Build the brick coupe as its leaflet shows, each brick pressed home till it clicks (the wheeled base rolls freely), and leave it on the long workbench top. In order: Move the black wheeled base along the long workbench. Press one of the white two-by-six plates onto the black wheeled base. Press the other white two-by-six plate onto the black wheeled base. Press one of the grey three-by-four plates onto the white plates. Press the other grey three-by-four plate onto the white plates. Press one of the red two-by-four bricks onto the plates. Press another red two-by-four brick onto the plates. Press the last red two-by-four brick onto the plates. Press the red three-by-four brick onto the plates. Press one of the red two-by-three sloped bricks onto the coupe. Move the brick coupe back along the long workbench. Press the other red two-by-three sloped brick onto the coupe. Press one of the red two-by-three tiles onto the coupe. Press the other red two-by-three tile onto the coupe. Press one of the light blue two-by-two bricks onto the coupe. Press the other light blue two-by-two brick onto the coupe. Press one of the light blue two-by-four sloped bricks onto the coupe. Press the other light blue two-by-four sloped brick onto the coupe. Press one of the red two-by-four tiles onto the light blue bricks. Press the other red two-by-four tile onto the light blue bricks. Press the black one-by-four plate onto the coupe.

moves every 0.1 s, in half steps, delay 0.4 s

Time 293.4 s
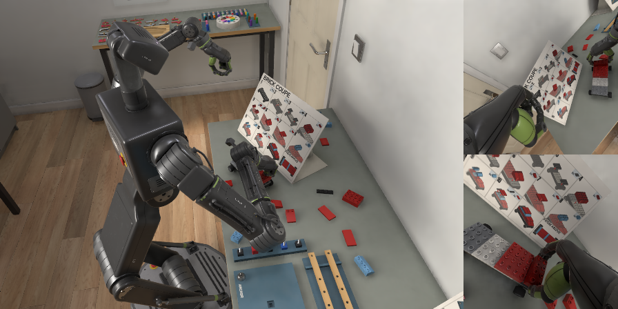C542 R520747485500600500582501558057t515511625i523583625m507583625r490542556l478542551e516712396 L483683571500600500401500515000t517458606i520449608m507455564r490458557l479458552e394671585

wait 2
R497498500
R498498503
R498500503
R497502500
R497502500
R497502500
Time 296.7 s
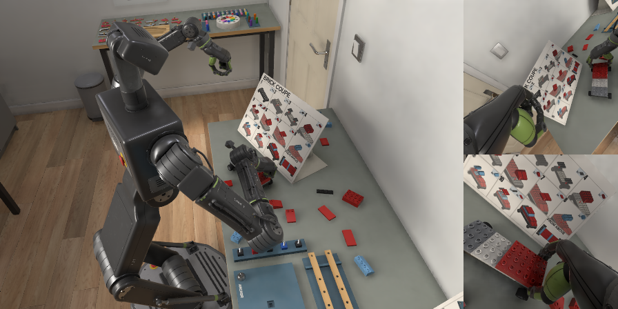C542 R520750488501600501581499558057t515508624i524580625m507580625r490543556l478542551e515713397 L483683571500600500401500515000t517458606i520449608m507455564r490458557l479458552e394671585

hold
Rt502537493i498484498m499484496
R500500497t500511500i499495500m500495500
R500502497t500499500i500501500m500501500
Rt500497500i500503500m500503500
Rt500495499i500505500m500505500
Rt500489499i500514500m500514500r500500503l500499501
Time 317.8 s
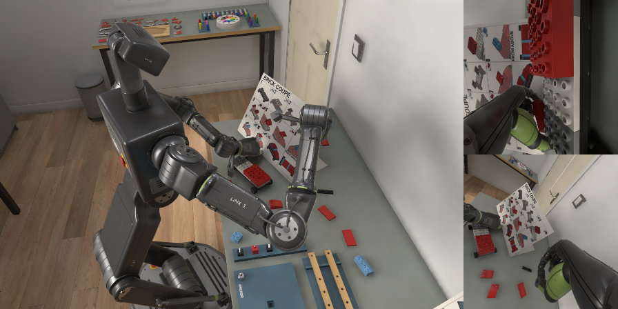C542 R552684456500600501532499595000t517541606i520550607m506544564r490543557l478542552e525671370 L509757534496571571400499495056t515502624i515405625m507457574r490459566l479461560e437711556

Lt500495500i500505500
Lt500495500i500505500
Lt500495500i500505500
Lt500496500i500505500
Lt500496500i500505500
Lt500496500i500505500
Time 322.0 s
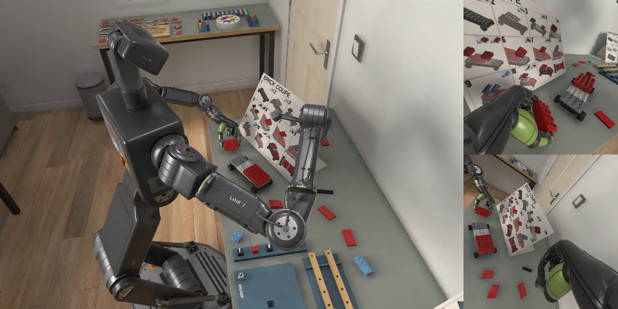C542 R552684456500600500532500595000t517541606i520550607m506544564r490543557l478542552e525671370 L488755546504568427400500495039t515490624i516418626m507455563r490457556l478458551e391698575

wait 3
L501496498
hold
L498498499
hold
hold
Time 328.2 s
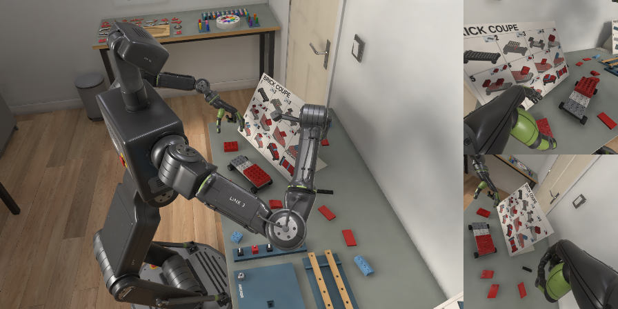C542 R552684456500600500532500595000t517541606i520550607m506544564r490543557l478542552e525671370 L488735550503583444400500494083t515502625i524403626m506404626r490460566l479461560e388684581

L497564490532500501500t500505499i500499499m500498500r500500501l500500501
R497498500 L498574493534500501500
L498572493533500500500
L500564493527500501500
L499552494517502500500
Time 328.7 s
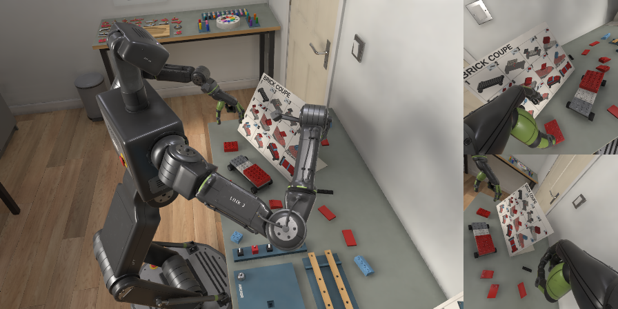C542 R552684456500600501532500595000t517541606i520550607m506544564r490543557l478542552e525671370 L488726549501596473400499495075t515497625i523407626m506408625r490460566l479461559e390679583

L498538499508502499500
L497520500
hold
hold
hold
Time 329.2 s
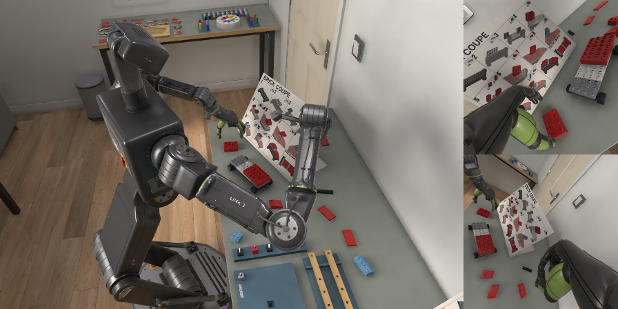C542 R552684456500600500532500595000t517541606i520550607m506544564r490543557l478542552e525671370 L488745548500600498400500495079t515500624i523406625m506406625r490460566l478461560e395689580

hold
L498512503502498501500
L497528508
L496536505500498500500
L499538504
L499534502
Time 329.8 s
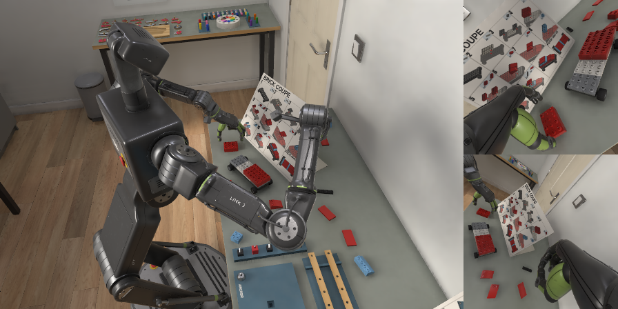C542 R552684456500600501532500595000t517541606i520550607m506544564r490543557l478542552e525671370 L488748548500600499400500495079t515500624i523406625m506406625r490460566l478461560e395690580

L497526500
L496514499
hold
hold
Lt500495500i500506500m500505500
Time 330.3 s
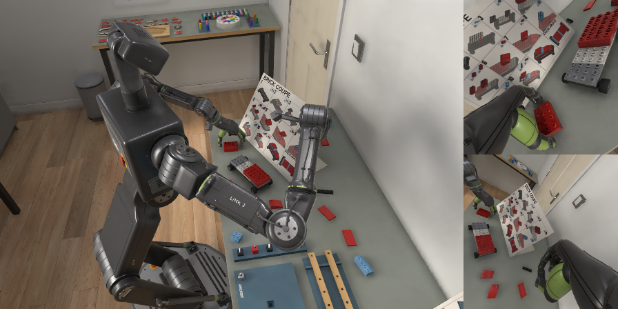C542 R552684456500600500532500595000t517541606i520550607m506544564r490543557l478542552e525671370 L488758550499600500400499494079t515500624i523406625m506406625r490460566l478461560e395694578

hold
Lt500495500i500505500m500505500
Lt500495500i500505500m500505500
Lt500495500i500505500m500505500
Lt500495500i500505500m500505500
Lt500495500i500505500m500505500
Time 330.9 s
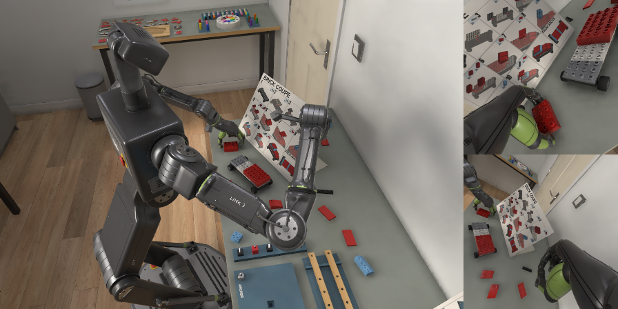C542 R552684456500600501532500595000t517541606i520550607m506544564r490543557l478542552e525671370 L488759550500600500400500494070t515496624i523411625m506410625r490460566l478461560e395695577

Lt499500500i501500500m500501500
Lt500484499i500507500m500507499r500499498l500500499
Lt502466494i499516498m500515496r500500497l501500497
Lt504452486i498524496m500523493r500500497
Lr500500497l501499497
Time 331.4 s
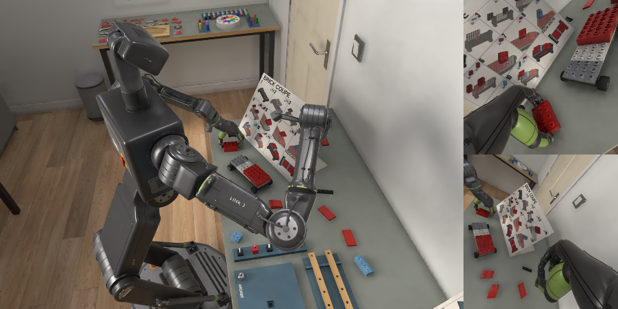C542 R552684456500600501532500595000t517541606i520550607m506544564r490543557l478542552e525671370 L488759550500600500400500494061t515492624i524417625m506416626r490460566l478461560e395695577

Lt505452485i498526495m499525493r500500497
Lr500500497l501500498
Lr500500497l500500498
hold
Li497526495r500499497l500500498
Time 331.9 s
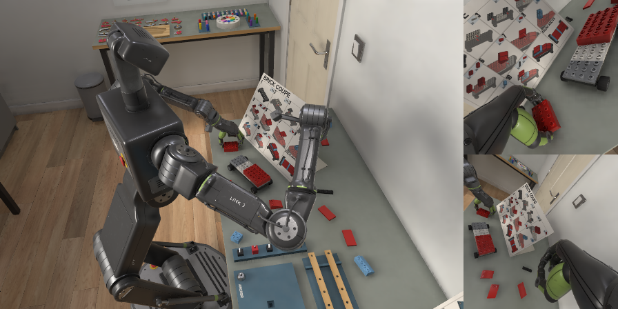C542 R552684456500600501532500595000t517541606i520550607m506544564r490543557l478542552e525671370 L488759550500600500400500494057t515489624i524417625m507417625r490460562l479460556e395695577

hold
Ll500499498
hold
L497488500500498500500r499499499
L495470504500494500500
L489460514501486498500r500499499l500499499
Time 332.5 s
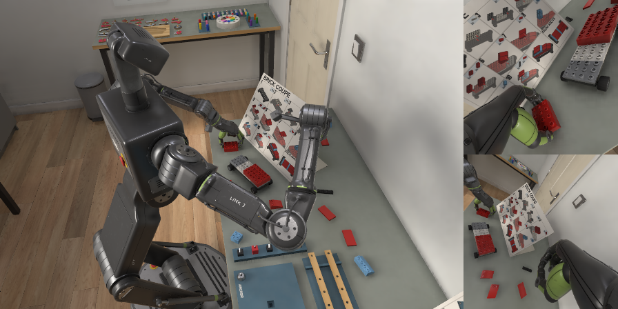C542 R552684456500600501532500595000t517541606i520550607m506544564r490543557l478542552e525671370 L488759550500600500400500494057t515489625i523417625m506417625r491459558l479460553e395695577

L482462527501476498500
L477464533500468500500e482478507
L476462532499466502500
L476460532500464500500
L477462533500464500500
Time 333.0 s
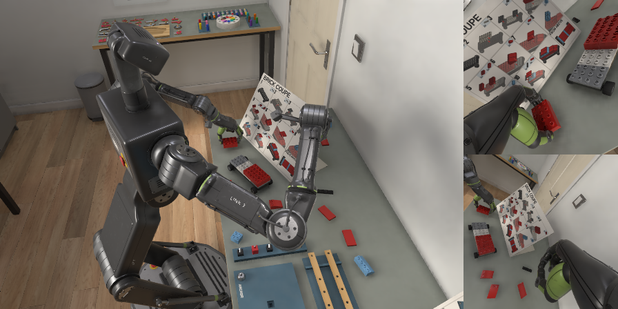C542 R552684456500600501532500595000t517541606i520550607m506544564r490543557l478542552e525671370 L486753552500600500401500486057t516489625i523417625m506417625r490458556l478459551e393693578

L477464533500466500500
L476462532500466500500
L476460532500464500500
L477460533502464501500
L479460534499466502500
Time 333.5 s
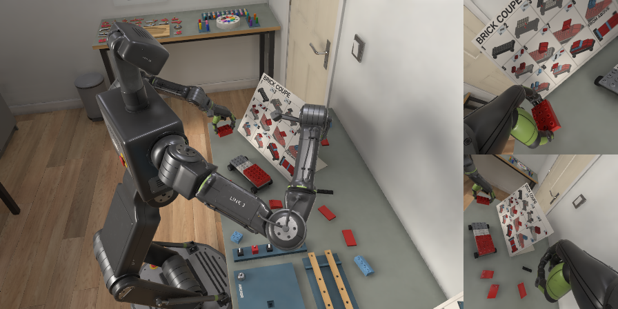C542 R552684456500600501532500595000t517541606i520550607m506544564r490543557l478542552e525671370 L480743561500600500411500454057t516489625i523417625m506417625r490458556l478458551e388687580

L479462534499466502500
L477462533500466500500
L476464532500466500500
L473468535500464500500
L471470538502464501500
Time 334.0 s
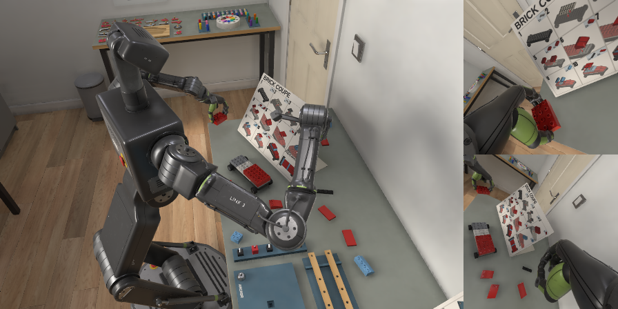C542 R552684456500600500532500595000t517541606i520550607m506544564r490543557l478542552e525671370 L474733571500600499431499427057t516489625i523417625m506417625r490458556l478458551e385683581

L471480541502466501500
L471490541500466500500
L473508535500466500500
L481526526500468500500
L490534513500474500500e516516499
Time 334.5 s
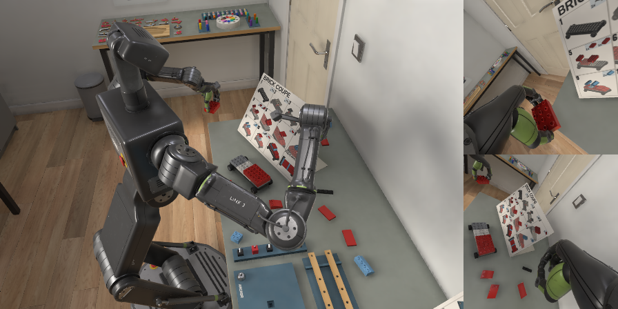C542 R552684456500600501532500595000t517541606i520550607m506544564r490543557l478542552e525671370 L468724580501600499459500409057t516489625i523417625m506417625r490458556l478458551e384679581

L496530505500480500500
L498518499502488501500
hold
Lt503453485r499499500
L498498499500500500500
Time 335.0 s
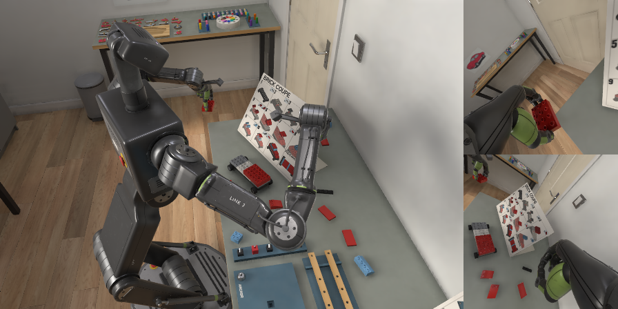C542 R552684456500600500532500595000t517541606i520550607m506544564r490543557l478542552e525671370 L463729588501600499487499401057t516489625i523417625m506417625r490458556l478458551e384680581

hold
B499500498
B496500490
B492500479
B488500468
B484501458
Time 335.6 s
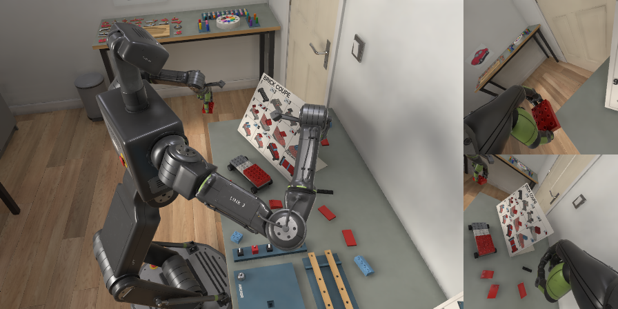C542 R552684456500600500532500595000t517541606i520550607m506544564r490543557l478542552e525671370 L463731588500600500491500400057t515489625i523417625m506417625r490457556l478458551e385682581

B481501450
B478501442
B475502435
B473502429
B471502425
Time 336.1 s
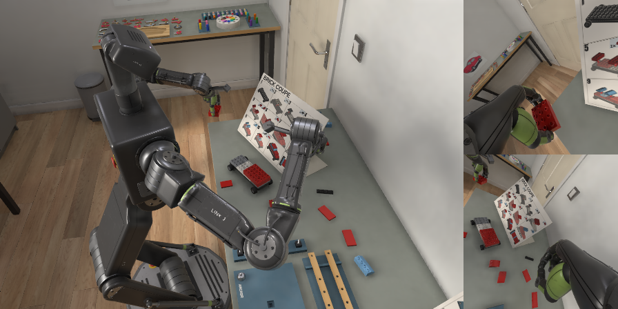C542 R546684439500600500542500591000t517541606i520550607m506544564r490543557l478542552e512671358 L472731579500600500479500402057t515489625i523417625m506417625r490457556l478458551e393682582

B470502422
B471502422
B471502423
B471503426
B473502429
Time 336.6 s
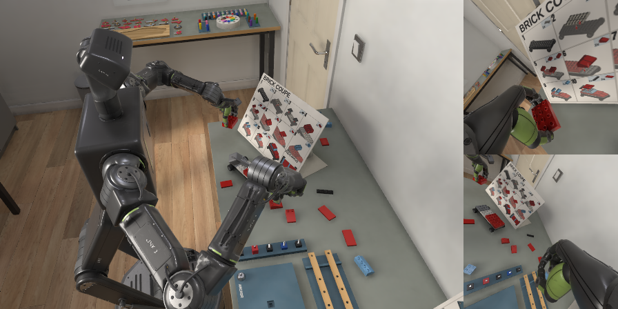C542 R524684401500600501565500576000t517541606i520550607m506544564r490543557l478542552e472671333 L490731556500600500454500411057t515489625i523417625m506417625r490457556l478458551e413682579

B475502434
B478501441
B481501449
B484501458
B487501467
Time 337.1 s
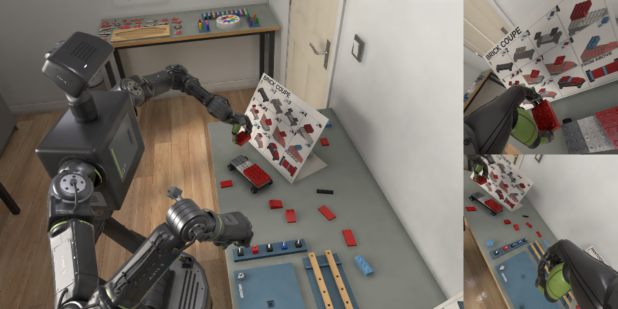C542 R490684369500600501584499555000t517541606i520550607m506544564r490543557l478542552e420671318 L501731527500600500431500428057t515489625i523417625m506417625r490457556l478458551e435682571

B492500478
B496500489
hold
hold
hold
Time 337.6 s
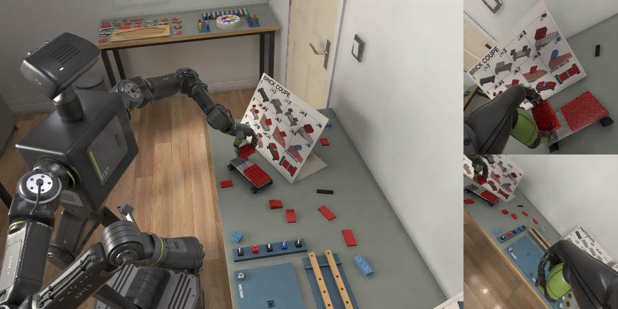C542 R467684355501600500592499540000t517541606i520550607m506544564r490543557l478542552e386671317 L504731509500600500420500440057t515489625i523417625m506417625r490457556l478458551e447682562

hold
hold
hold
hold
hold
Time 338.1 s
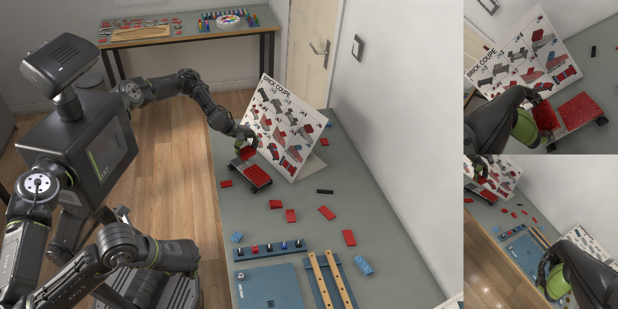C542 R466684354500600500592500539000t517541606i520550607m506544564r490543557l478542552e383671317 L505731508500600500419500441057t515489625i523417625m506417625r490457556l478458551e448682561

hold
L495522504
L492544507498498499500
L494550508
L497546508
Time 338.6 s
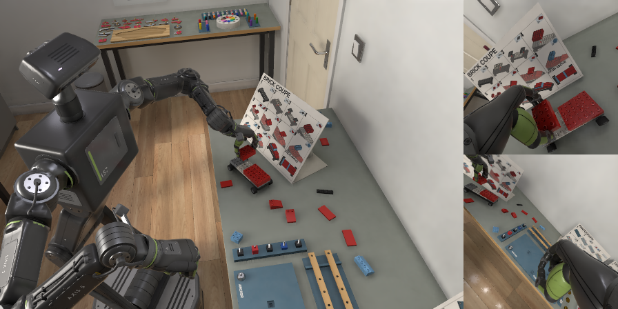C542 R465684354500600500592500539000t517541606i520550607m506544564r490543557l478542552e383671317 L504731508500600500419500441057t515489625i523417625m506417625r490457556l478458551e448682561

L498528503
hold
hold
hold
hold
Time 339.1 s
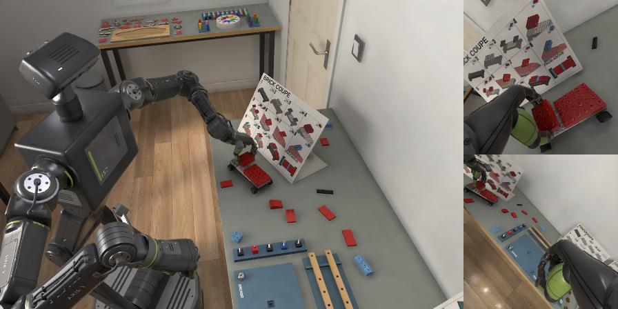C542 R465684354500600500592500539000t517541606i520550607m506544564r490543557l478542552e383671317 L503743509500600499420500440057t515489625i523417625m506417625r490457556l478458551e446684562

L499500502500502500500t503453485m500524494
L498502499500504500500
L498510499500504500500
L497516500
L497518500
L498514499
hold
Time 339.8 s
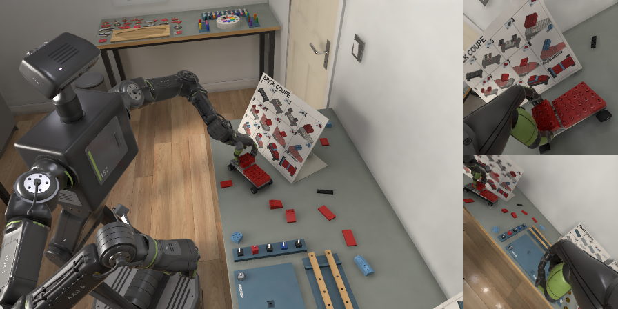C542 R465684354500600500592500539000t517541606i520550607m506544564r490543557l478542552e383671317 L503743509500600499419500441057t515489625i523417625m506417625r490457556l478458551e445685562

L499500502
hold
hold
L497498500
hold
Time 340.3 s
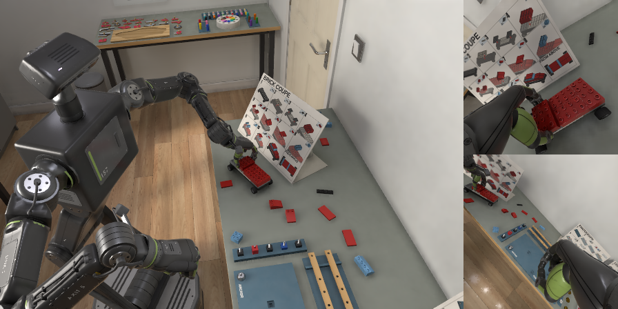C542 R465684354500600500592500539000t517541606i520550607m506544564r490543557l478542552e383671317 L503747509500600499418500442057t515489625i523417625m506417625r490457556l478458551e445686561

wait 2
L498498499
L500500497500498500500
L502500497
L502502497
L501502498
L498502499t505453485
L498502499
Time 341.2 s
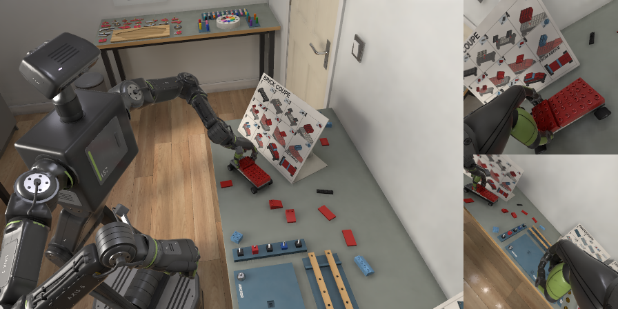C542 R465684354500600500592500539000t517541606i520550607m506544564r490543557l478542552e383671317 L504748509500600499419499441057t515489625i523417625m506417625r490457556l478458551e445687561

L500502497
L500504500
L497508500
L497514500
L497518500
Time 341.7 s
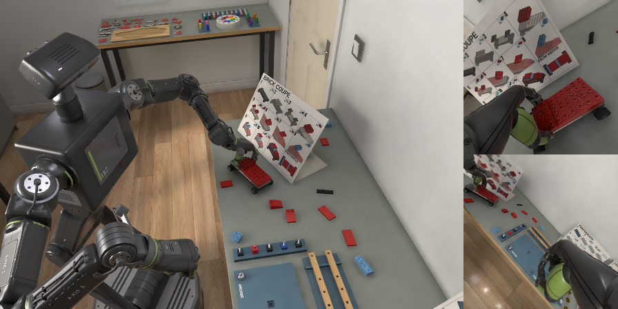C542 R465684354500600500592500539000t517541606i520550607m506544564r490543557l478542552e383671317 L504749508500600499419500441057t515489625i523417625m506417625r490457556l478458551e446688560

L498522503
L496526505
L495530504
L495534504
L495538504
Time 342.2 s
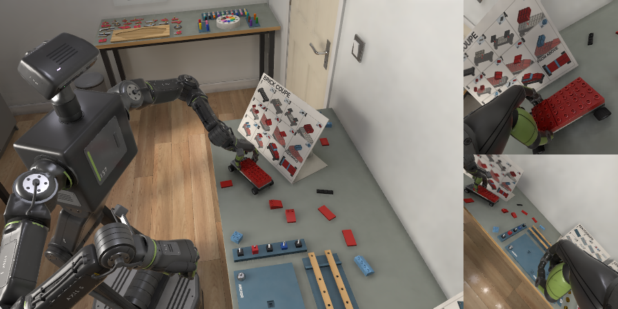C542 R465684354500600500592499539000t517541606i520550607m506544564r490543557l478542552e383671317 L505749508501600499419500441057t515489624i523417625m506417625r490457556l478458551e446689560

L494538505
L494540505
L492544504
L492548504
L492542504
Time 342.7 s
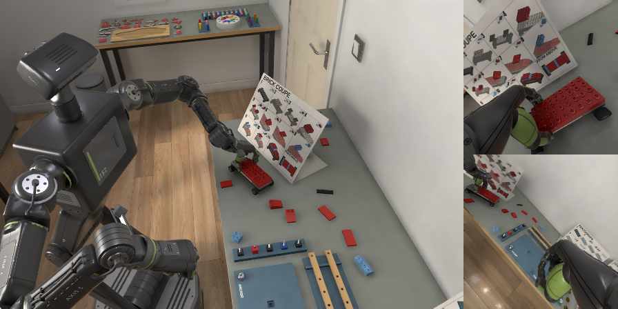C542 R465684354501600500592499539000t517541606i520550607m506544564r490543557l478542552e383671317 L505750507502600499419501441057t515490624i523418625m506418624r490457556l478458551e446689559

L495530504
L492532504
L492536504
L493540502
L493538502
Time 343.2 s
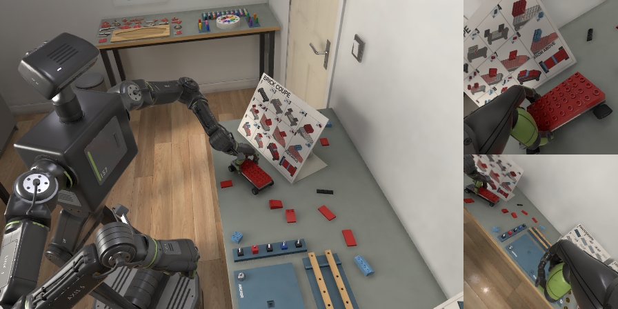C542 R465684354500600500592499539000t517541606i520550607m506544564r490543557l478542552e383671317 L505755508502600499419501441055t515489624i523419625m507419624r490457556l478458551e446691559

L492532501499500504500
L492528501
L499506502t503454483i498528494m499523493
hold
hold
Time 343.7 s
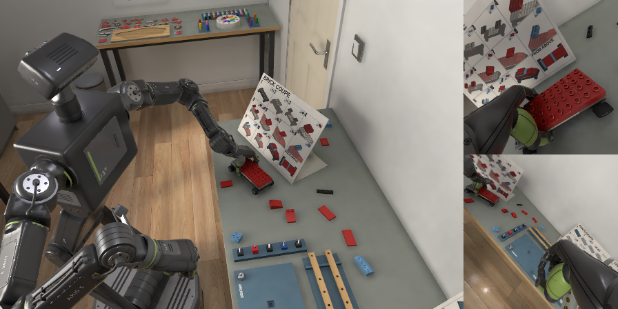C542 R465684354500600500592499539000t517541606i520550607m506544564r490543557l478542552e383671317 L504759508501600499419500441050t516486624i523420625m507421624r490457556l478458551e445692558

L499498502500500500500
hold
hold
hold
Lt503456485i498525494m498521494
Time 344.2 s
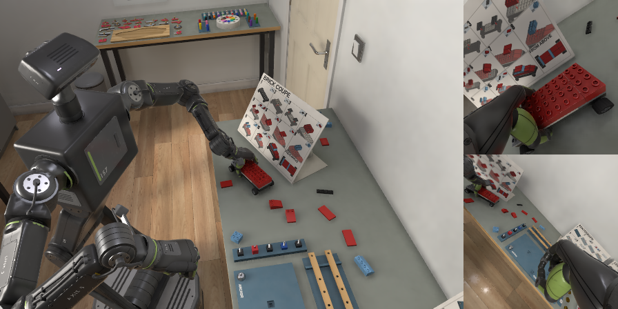C542 R465684354500600500592499539000t517541606i520550607m506544564r490543557l478542552e383671317 L504760508501600499419500441046t516484624i523422625m507424624r489457556l478458551e445693558

L499502502t501477496i499513499m499511498
L500504503499500502500t500501500i500500501m501500500
L499506504t500502500i500498500m501498500
Lt500503500i500497500m500496500
L499506502499500502500t500510500i500489500m499488501r500501502l500501502
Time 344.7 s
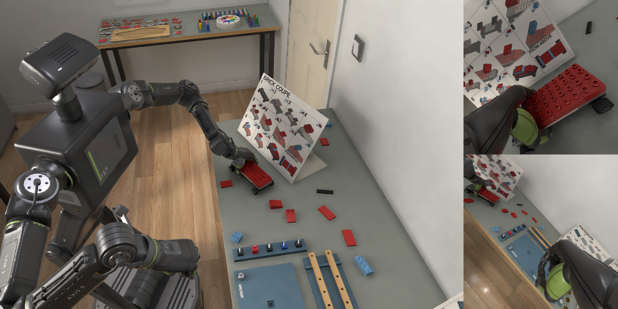C542 R465684354500600500592500539000t517541606i520550607m506544564r490543557l478542552e383671317 L504760508501600499419500441046t516484624i523422625m507424624r489457556l478458551e445693558

L499506502t499513500i500486500m499488501r500502507l500501503
Lt499508500i500493500r501502507l501503504
Lt499501500r501501508l501501505
Li500502500r500498510
Lr500498510l501500503
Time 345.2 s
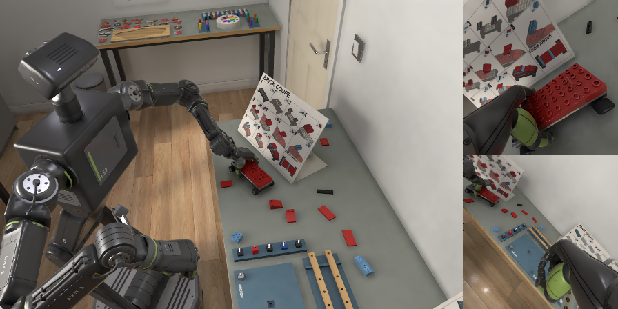C542 R465684354500600500592499539000t517541606i520550607m506544564r490543557l478542552e383671317 L505760508501600499419500441065t516494624i523413626m507415625r489458556l478459552e445693558

L501498506r500497509l500500502
L500484503r500498506l500500502
L500470503
L499462502r500500497
L497470500r500501495
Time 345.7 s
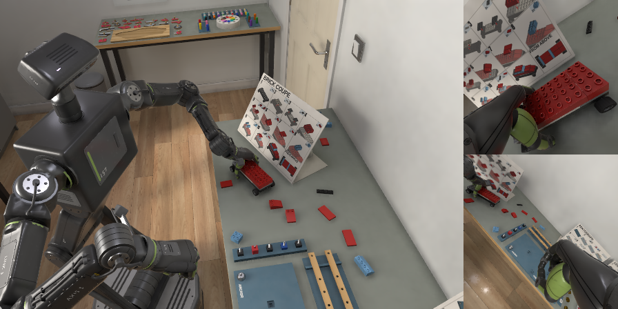C542 R465684354500600500592499539000t517541606i520550607m506544564r490543557l478542552e383671317 L504760508501600500419500441073t515497624i523409625m507410625r490460567l479461558e445694557

L497484500r500501495
hold
hold
hold
Li500499500m500502500
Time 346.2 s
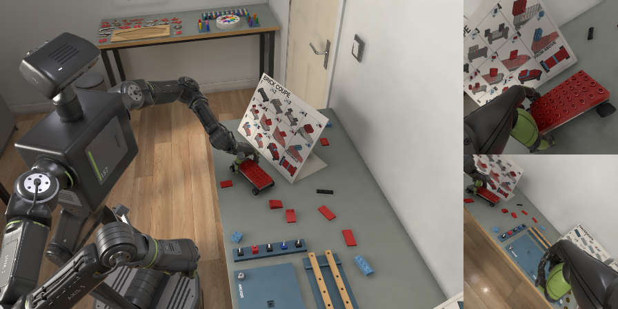C542 R465684354500600500592500539000t517541606i520550607m506544564r490543557l478542552e383671317 L504754508500600499419499441073t515497624i523409625m507410625r490459568l479461559e445691559

Lt500504501i498495501m499514497
Lt500509500i495490500m498535481
Lt500512499i493488498m499540462
Lt500510499i494491498m501530459
Lm502520468
Lt497490504m502516475
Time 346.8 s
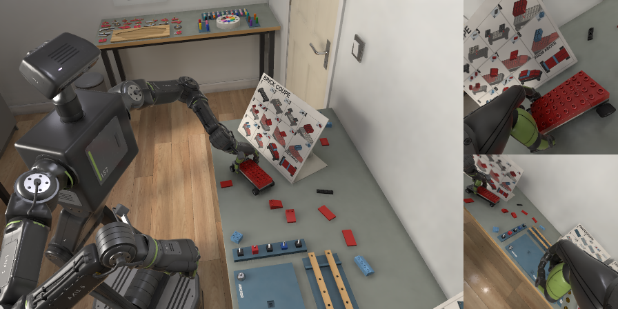C542 R465684354500600500592500539000t517541606i520550607m506544564r490543557l478542552e383671317 L504753508500600499419499441073t515498624i523407626m506414624r490460566l478461559e445690559

Lt493486505m501513484
Lt492484506m501508490
Lt491480507m500507492
L502498501501502498500t494483506i500508501m500506496
L507484490501506498500t496485506i500512501m500504498
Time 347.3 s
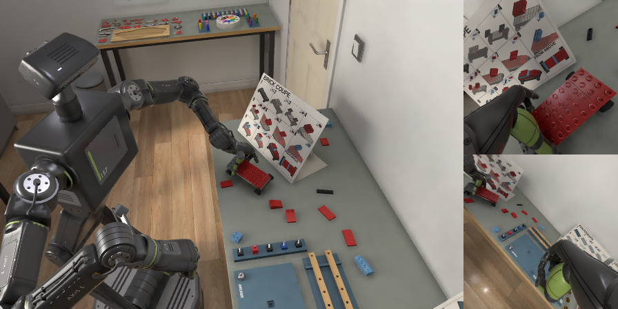C542 R465684354500600500592499539000t517541606i520550607m506544564r490543557l478542552e383671317 L504753508500600498419499441086t521523619i515396624m506448581r490460566l479461559e445690559

L518472473504512498500t497486506i500511500m501504499
L532470451504518498500t498489505i500506498
L544474433502520497500i500509488m500501499
L550482420502522497500i501512482
L554488415501524498500i501510485e548520436
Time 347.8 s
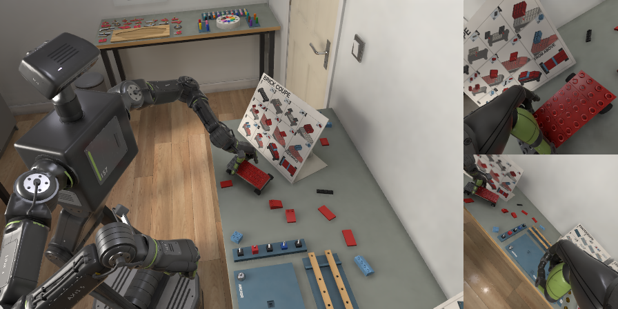C542 R465684354500600500592500539000t517541606i520550607m506544564r490543557l478542552e383671317 L505751507500600497418498443079t517523618i515404627m506454575r490460566l478461559e446690559

L554490415501524498500t500497501i500503498e547514435
L553492417500522497500t500483504i500505503m500500499r500500498l500500499e544512433
L554496415500522497500t500494501i500502498m500500501r499500500l501500500e540510430
L555500414500524497500t500490500i500500496m500500501
L556500417500524497500t500494498i500498497r500500501l500500501
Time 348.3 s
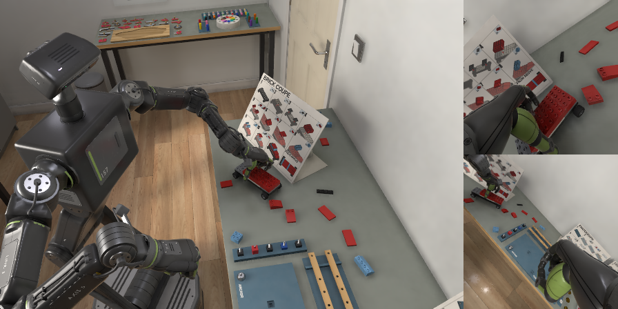C542 R465684354500600500592500539000t517541606i520550607m506544564r490543557l478542552e383671317 L518746488500600500409500460057t515512623i516423609m506456574r490460566l478461559e457696546

L553504420501522496500t500492495i500501500
L550508425501520496500t500492490i500502500
L541514436500518497500t501488483
L523522463498512499500t501489487
L510528487t500491497i501505498m500500499r500500499l500500499
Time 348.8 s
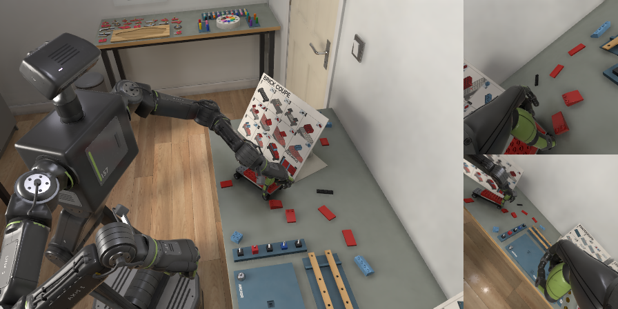C542 R465684354500600500592500539000t517541606i520550607m506544564r490543557l478542552e383671317 L534746465501600501402502481042t515498625i516425608m506456575r490460566l479461560e468698526

L502518501t500488502i502514494m500500497r500500497l501500498
Lt500499498i500499501m500500499r499500500l501500500
L498498503t500504496i499494502m500500501r500500501
hold
Lt500502499
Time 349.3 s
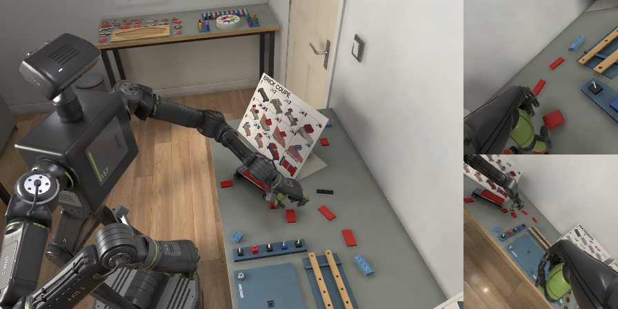C542 R465684354500600500592500539000t517541606i520550607m506544564r490543557l478542552e383671317 L543751450503600501400503494024t516481609i517428607m506456575r490460566l478461560e472699512

Lt500499499
Lt500498500
hold
hold
hold
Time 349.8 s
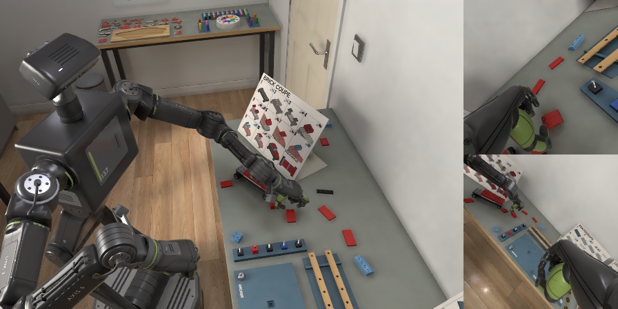C542 R465684354500600500592500539000t517541606i520550607m506544564r490543557l478542552e383671317 L543751450503600500400503494024t516481606i517427607m506456574r490460566l479461560e471699512

L499498504
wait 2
L499514502500502500500
L498530499
L498540499e497508488
L500538500498500499500
L500530500
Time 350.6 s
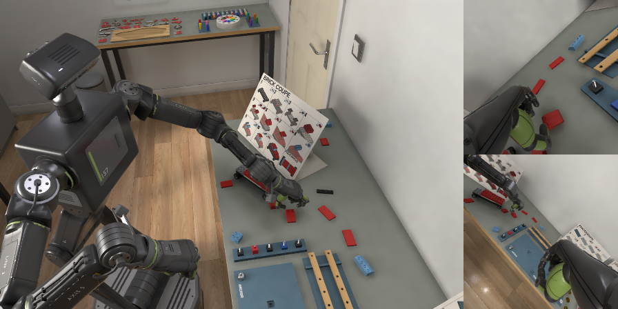C542 R465684354500600500592500539000t517541606i520550607m506544564r490543557l478542552e383671317 L543752451503600500400503494023t516480607i517427607m506456574r490460566l479461560e471699512

L497522500
L499510502
hold
hold
hold
